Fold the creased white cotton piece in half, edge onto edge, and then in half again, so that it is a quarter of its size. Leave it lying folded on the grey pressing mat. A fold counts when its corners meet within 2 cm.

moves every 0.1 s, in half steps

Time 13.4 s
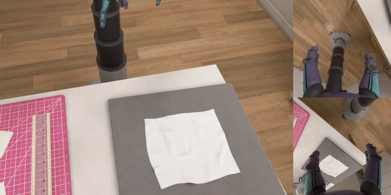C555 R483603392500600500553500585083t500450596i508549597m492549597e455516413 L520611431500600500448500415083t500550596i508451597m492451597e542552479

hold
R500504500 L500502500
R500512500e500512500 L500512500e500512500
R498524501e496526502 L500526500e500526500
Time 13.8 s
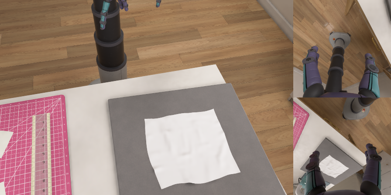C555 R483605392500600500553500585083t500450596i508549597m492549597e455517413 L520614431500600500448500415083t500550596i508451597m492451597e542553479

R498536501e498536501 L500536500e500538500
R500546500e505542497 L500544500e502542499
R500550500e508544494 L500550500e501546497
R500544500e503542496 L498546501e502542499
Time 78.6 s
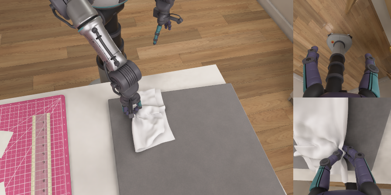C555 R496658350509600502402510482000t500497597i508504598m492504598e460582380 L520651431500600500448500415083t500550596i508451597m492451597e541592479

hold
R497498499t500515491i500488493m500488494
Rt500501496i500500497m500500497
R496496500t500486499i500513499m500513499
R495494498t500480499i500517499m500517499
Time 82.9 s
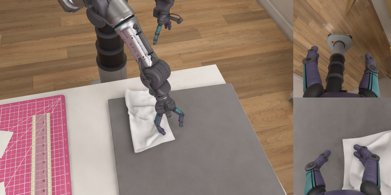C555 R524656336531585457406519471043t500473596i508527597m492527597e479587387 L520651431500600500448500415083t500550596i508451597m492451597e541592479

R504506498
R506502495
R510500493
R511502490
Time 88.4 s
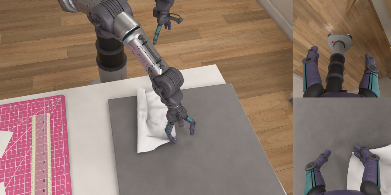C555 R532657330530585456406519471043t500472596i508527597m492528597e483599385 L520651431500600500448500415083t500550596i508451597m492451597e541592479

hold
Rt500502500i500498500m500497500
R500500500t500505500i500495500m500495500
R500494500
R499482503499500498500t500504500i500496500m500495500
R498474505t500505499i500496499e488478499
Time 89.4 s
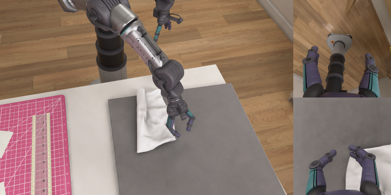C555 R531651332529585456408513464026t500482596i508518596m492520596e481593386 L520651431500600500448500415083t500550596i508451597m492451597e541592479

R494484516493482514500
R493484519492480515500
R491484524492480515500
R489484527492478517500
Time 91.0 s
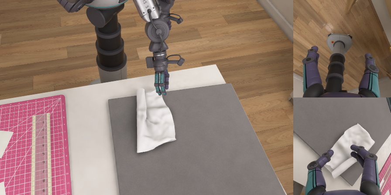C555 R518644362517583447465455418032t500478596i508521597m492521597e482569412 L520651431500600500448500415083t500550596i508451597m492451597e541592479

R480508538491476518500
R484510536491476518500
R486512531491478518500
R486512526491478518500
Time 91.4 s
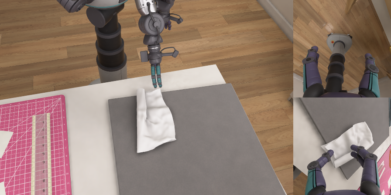C555 R514646370515581444487445417032t500478596i508521597m492521597e486569423 L520651431500600500448500415083t500550596i508451597m492451597e541592479

R487514524492478517500
R490514520494480516500e513512527
R492514515493484514500e509508514
R494514511494486511500e505506502
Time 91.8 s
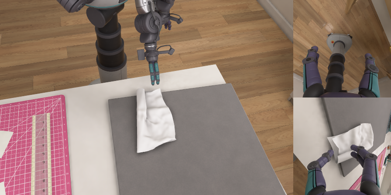C555 R512649374514580441506440420032t500478596i508521597m492521597e489571430 L520651431500600500448500415083t500550596i508451597m492451597e541592479

R495514509493486510500e504504498
R494512507495486509500e504504498
R497508504496490506500e502504499
Re502502499
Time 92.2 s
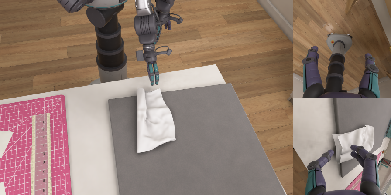C555 R511652376514579440518438424032t500478596i508521597m492521597e489572430 L520651431500600500448500415083t500550596i508451597m492451597e541592479

R500500500500500500500
hold
Rt500499500i500501500m500501500
R496498491503502501500t500496500i500504500m500504500e500502496
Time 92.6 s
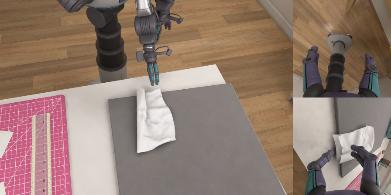C555 R511652375514579440518438423032t500478596i508521597m492522597e490573430 L520651431500600500448500415083t500550596i508451597m492451597e541592479

R497498479507502501500e501502488
R500498471510500502500e481486440
R501498469512500501500e459476402
R498500468512502503500
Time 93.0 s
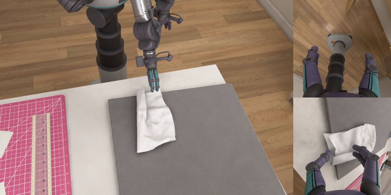C555 R510652369512583446517445418039t500474596i508525597m492525597e485570418 L520651431500600500448500415083t500550596i508451597m492451597e541592479

R498502468513502505500
R498504472515502504500
R497506475514502502500
R497508479512502503500
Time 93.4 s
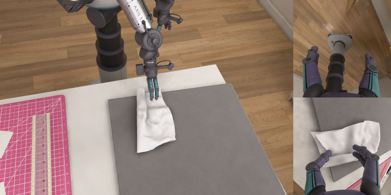C555 R510653363509589456517455413039t500474596i508525597m492525597e477571401 L520651431500600500448500415083t500550596i508451597m492451597e542592479

R498510486512502503500
R497510488512502501500
R498510492509502500500
R496506495505502502500
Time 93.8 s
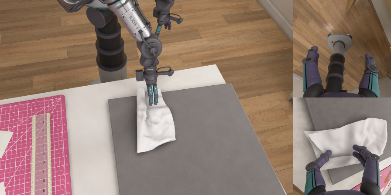C555 R509656361507592463516462409039t500474596i508525597m492525597e473574393 L520651431500600500448500415083t500550596i508451597m492451597e541592479

R490502498
R486500498
R484500499
R481500498
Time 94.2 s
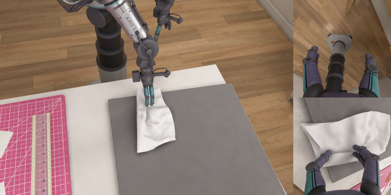C555 R506656361506593463516462409039t500474596i508525597m492525597e472574393 L520651431500600500448500415083t500550596i508451597m492451597e541592479

R481498498
R480498496
R480500496
R480500496
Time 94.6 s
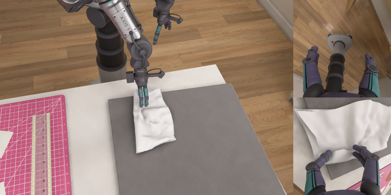C555 R502656360506593463516462409039t500474596i508525597m492525597e470572393 L520651431500600500448500415083t500550596i508451597m492451597e541592479

R483498497
R486500498
R488502497
R493500499
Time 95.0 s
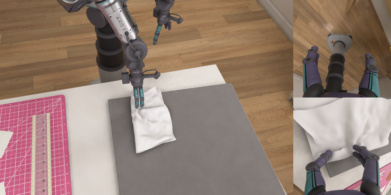C555 R499656359506593463516462409039t500474596i508525597m492525597e468572393 L520651431500600500448500415083t500550596i508451597m492451597e541592479

hold
hold
R502492499
R504484500
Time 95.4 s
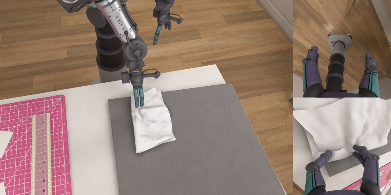C555 R499655359507593463516462409039t500474596i508525597m492525597e468571393 L520651431500600500448500415083t500550596i508451597m492451597e541592479

R509480505
R516480506
R523484507
R528488509
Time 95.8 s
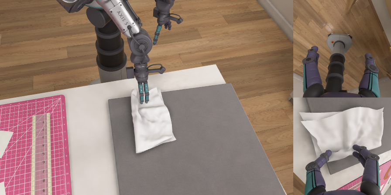C555 R503651360506593463516462409039t500474596i508525597m492525597e467570393 L520651431500600500448500415083t500550596i508451597m492451597e541592479

R531492510
R533496509
R533502509e516512497
R530506508
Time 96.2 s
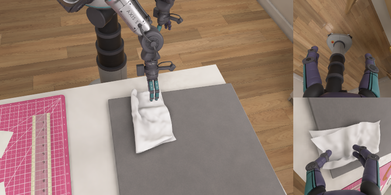C555 R511651362506593463517462409039t500474596i508525597m492525597e470572394 L520651431500600500448500415083t500550596i508451597m492451597e541592479

R522510505
R516512506
R511510504
R504510500
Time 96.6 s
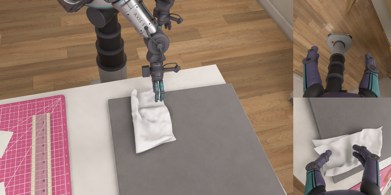C555 R514653363506593463516462409039t500474596i508525597m492525597e474575394 L520651431500600500448500415083t500550596i508451597m492451597e541592479

R500506500
hold
hold
R500504500
R502510499
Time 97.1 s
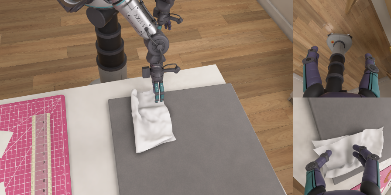C555 R514654363507593463517462409039t500474596i508525597m492525597e475575394 L520651431500600500448500415083t500550596i508451597m492451597e541592479

R500512500
R500510500
R500506500
R500504500
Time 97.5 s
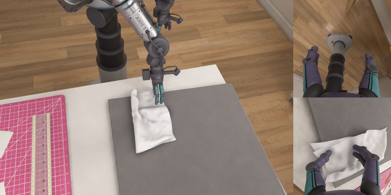C555 R514657363507593463516462409039t500475596i508525597m492525597e476576394 L520651431500600500448500415083t500550596i508451597m492451597e541592479

R503504501
R506504499
R509502500t500498500
R512502501
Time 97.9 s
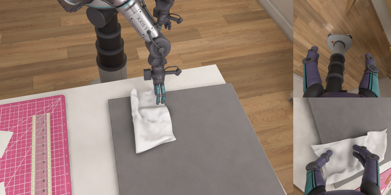C555 R515657363506593463517463409037t500476596i508525597m492525597e477577394 L520651431500600500448500415083t500550596i508451597m492451597e541592479

R513502500
R512500501t500497501
R510500502t500496501
hold
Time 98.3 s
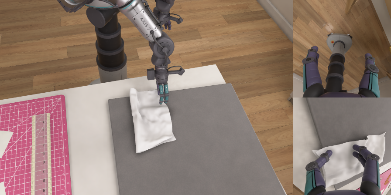C555 R518657363506593463517462409038t500475596i508525597m492525597e478578394 L520651431500600500448500415083t500550596i508451597m492451597e541592479

R503502501
hold
R502502499t500496501
hold
Rt500495500
R500496500
R502490499
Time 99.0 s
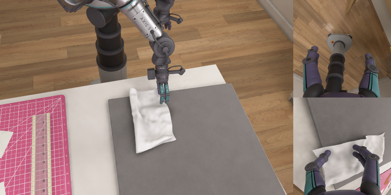C555 R518656363506593463517462409042t500472596i508525597m492525597e478578394 L520651431500600500448500415083t500550596i508451597m492451597e541592479

R501484497499498498500t500499500
R500482496498498496500t500502500
R501480488497498495500t500503500
R501478479499498494500
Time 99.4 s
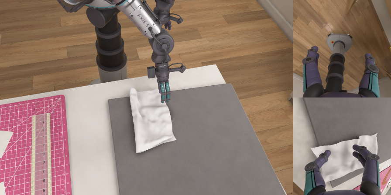C555 R518652361510592462517461410040t500473596i508525597m492525597e476576394 L520651431500600500448500415083t500550596i508451597m492451597e541592479

R503480468499498494500
R505482458499496494500
R507484448498496492500
R508486441497498493500
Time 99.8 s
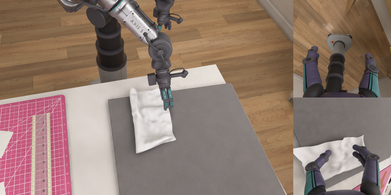C555 R520648351516591462517459410040t500474596i508525597m492525597e471578389 L520651431500600500448500415083t500550596i508451597m492451597e541592479

R508492437497498493500
R508498437498496492500
R508502437498496492500
R508506437498496492500
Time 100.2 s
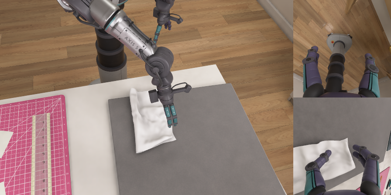C555 R522648337522589461516457411040t500474596i508525597m492525597e470586382 L520651431500600500448500415083t500550596i508451597m492451597e541592479

R507510444498496492500
R505514454497498493500
R504516465497498495500
R504516476499496494500
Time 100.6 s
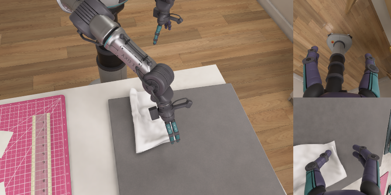C555 R523651327527588461516455412040t500474596i508525597m492525597e471595378 L520651431500600500448500415083t500550596i508451597m492451597e541592479

R502516486499498494500
R500512491498500496500
R501506497
R500502500499500498500
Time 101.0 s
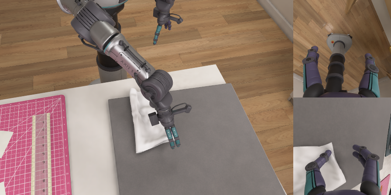C555 R523654326530587460516455412040t500474596i508525597m492525597e471599378 L520651431500600500448500415083t500550596i508451597m492451597e541592479

hold
hold
R500504500
R500512500
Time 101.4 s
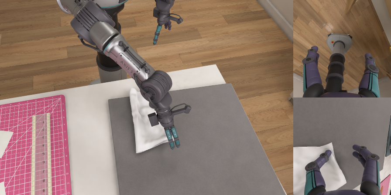C555 R523655325530587460515454412040t500474596i508525597m492525597e471599377 L520651431500600500448500415083t500550596i508451597m492451597e541592479

R500512500
R500510500
R501506502
R502504499
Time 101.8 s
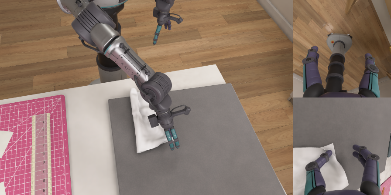C555 R523656326530587460515454412038t500475596i508525597m492525597e472600377 L520651431500600500448500415083t500550596i508451597m492451597e541592479

R505504497
R508504498
R510502498t500498501
R510502498t500497501
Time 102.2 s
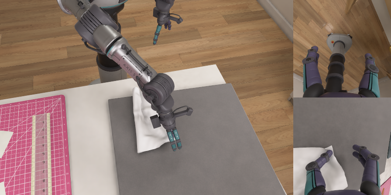C555 R525656325530587460515454412038t500476596i508525597m492525597e473602378 L520651431500600500448500415083t500550596i508451597m492451597e541592479

R510504498
R508504498
Rt500496501
hold
Rt500495501
hold
Rt500494500
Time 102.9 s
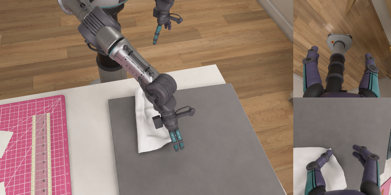C555 R526656325530587460516454412038t500476596i508525597m492525597e475603378 L520651431500600500448500415083t500550596i508451597m492451597e541592479

R502502499
R502498499
R500494500t500494500
R498490501
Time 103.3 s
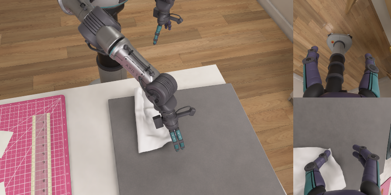C555 R526655325530587460516454412043t500471596i508525597m492525597e475603378 L520651431500600500448500415083t500550596i508451597m492451597e541592479

R499484503501500502500t500499500
R500480504502500504500t500503500
R501486502t500504500
hold
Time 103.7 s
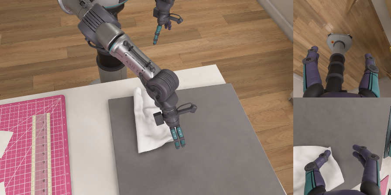C555 R526652325529587461516455412041t500473596i508525597m492525597e475602379 L520651431500600500448500415083t500550596i508451597m492451597e541592479

hold
hold
R496488511501502502500t500502500i500498500m500498500
R494478520503502505500t500505500i500495500m500495500
R490474531503502505500
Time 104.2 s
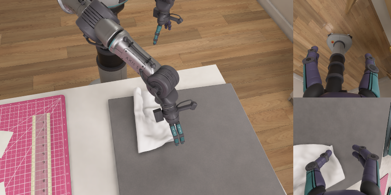C555 R526650327527588461516456412037t500475596i508523597m492523597e474598379 L520651431500600500448500415083t500550596i508451597m492451597e541592479

R488476541503502505500t500505500e478454504
R484478551503502507500t500518495i500487497m500486497
R481482559503502507500t500503500i500498500m500498500
R481488568503504507500t500497501i500502501m500502501
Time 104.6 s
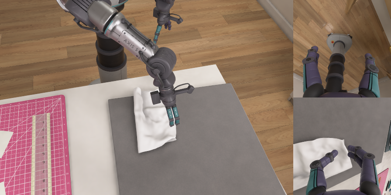C555 R522645338522590463517459410015t500488594i508514595m492514596e469587381 L520651431500600500448500415083t500550596i508451597m492451597e541592479

R481494573504504509500t500492502m500506501
R477498575506502508500
R477504575505502506500i500501500
R477510570503504507500
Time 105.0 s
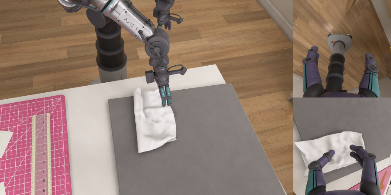C555 R517645355516592465517463409028t500480596i508520597m492520597e467576388 L520651431500600500448500415083t500550596i508451597m492451597e541592479

R479514563503504507500e504476522
R483520554503502507500
R489524543503502507500
R491524533503502507500
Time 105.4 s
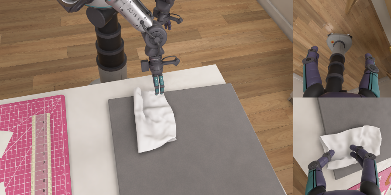C555 R513649367510594467517466408029t500480596i508520597m492520597e470572393 L520651431500600500448500415083t500550596i508451597m492451597e542592479

R493524523504502505500
R494524516504502505500
R495522509
R499512503501500502500
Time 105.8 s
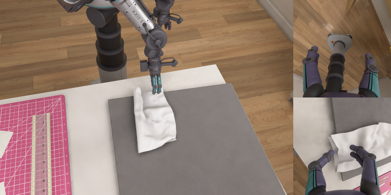C555 R512655370506595469517469407029t500480596i508520597m492520597e473573394 L520651431500600500448500415083t500550596i508451597m492451597e542592479

hold
hold
R500504500
R501510502
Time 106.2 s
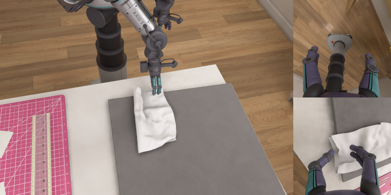C555 R512656370506595469517469407029t500480596i508520597m492520597e473574394 L520651431500600500448500415083t500550596i508451597m492451597e541592479

R501514502497500499500
R500516500
R500514500498500501500
R500512500498500501500
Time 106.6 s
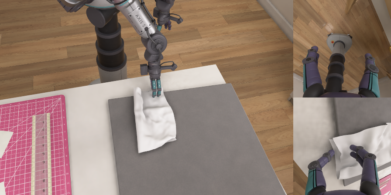C555 R512659370506595468517468407029t500480596i508520597m492520597e476575395 L520651431500600500448500415083t500550596i508451597m492451597e541592479

R500510500
R498508501
hold
R500502500
hold
R500502500t500498500
Rt500501500i500498500m500498500
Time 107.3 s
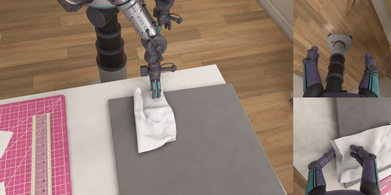C555 R512660371506594468517467407028t500481596i508520597m492520597e478576395 L520651431500600500448500415083t500550596i508451597m492451597e542592479

R501502497497500499500t500504500i500495500m500495500
R500502496495500498500
R500502496493500499500t500504500i500495500m500495500
R500500496494500501500t500515494i500487496m500487496
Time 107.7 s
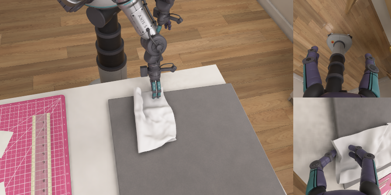C555 R513660370507593464517463408021t500484596i508516597m492517597e479576397 L520651431500600500448500415083t500550596i508451597m492451597e542592479

R500500496500500500500t500528483i500476489m500476489
R500500496507500501500t500530478i500474486m500474486
R500502496507500501500t500524484i500483492m500484492
R499502498t500513494i500492498m500491498
